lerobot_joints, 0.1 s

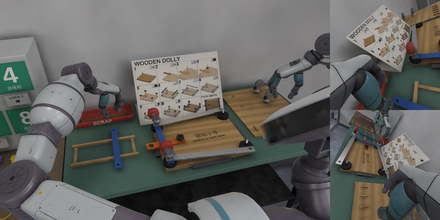R joints 138 70 -95 96 117 -66 -37, 736 -379 164, 0 0 -100, 50 87 0, 39, tips 21 28 153, 30 87 155, 6 87 154. L joints 116 54 -68 78 97 -69 -28, 882 345 119, 1 1 -100, -66 76 0, 44, tips 21 -26 153, 30 -90 155, 6 -90 154. Torso joints 286. Base. Camera -89 341 771, 80 -19 -57, -25 -97 -3
{"right_j1.pos": 138.3, "right_j2.pos": 70.4, "right_j3.pos": -94.7, "right_j4.pos": 96.4, "right_j5.pos": 116.6, "right_j6.pos": -66.0, "right_j7.pos": -37.4, "right_grip.pos": 32, "right_thumb_x.pos": 21.3, "right_thumb_y.pos": 28.3, "right_thumb_z.pos": 152.9, "right_index_x.pos": 29.9, "right_index_y.pos": 87.5, "right_index_z.pos": 154.8, "right_middle_x.pos": 6.0, "right_middle_y.pos": 87.1, "right_middle_z.pos": 154.2, "left_j1.pos": 115.6, "left_j2.pos": 53.5, "left_j3.pos": -67.7, "left_j4.pos": 78.0, "left_j5.pos": 97.3, "left_j6.pos": -68.9, "left_j7.pos": -28.3, "left_grip.pos": 37, "left_thumb_x.pos": 21.0, "left_thumb_y.pos": -25.6, "left_thumb_z.pos": 152.9, "left_index_x.pos": 29.6, "left_index_y.pos": -90.0, "left_index_z.pos": 154.7, "left_middle_x.pos": 5.7, "left_middle_y.pos": -90.2, "left_middle_z.pos": 154.1, "t1.pos": 286.5, "forward.pos": 0.0, "left.pos": 0.0, "turn_left.pos": 0.0}

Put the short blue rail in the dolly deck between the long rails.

{"right_j1.pos": 138.4, "right_j2.pos": 70.4, "right_j3.pos": -94.7, "right_j4.pos": 96.5, "right_j5.pos": 116.5, "right_j6.pos": -66.1, "right_j7.pos": -37.4, "right_grip.pos": 32, "right_thumb_x.pos": 21.3, "right_thumb_y.pos": 28.3, "right_thumb_z.pos": 153.0, "right_index_x.pos": 29.8, "right_index_y.pos": 88.3, "right_index_z.pos": 154.7, "right_middle_x.pos": 6.0, "right_middle_y.pos": 86.5, "right_middle_z.pos": 154.1, "left_j1.pos": 114.2, "left_j2.pos": 54.4, "left_j3.pos": -65.7, "left_j4.pos": 78.1, "left_j5.pos": 102.7, "left_j6.pos": -73.0, "left_j7.pos": -38.2, "left_grip.pos": 37, "left_thumb_x.pos": 21.1, "left_thumb_y.pos": -25.3, "left_thumb_z.pos": 152.9, "left_index_x.pos": 29.6, "left_index_y.pos": -90.4, "left_index_z.pos": 154.0, "left_middle_x.pos": 5.7, "left_middle_y.pos": -90.3, "left_middle_z.pos": 154.1, "t1.pos": 286.1, "forward.pos": 0.1, "left.pos": -0.1, "turn_left.pos": 0.0}
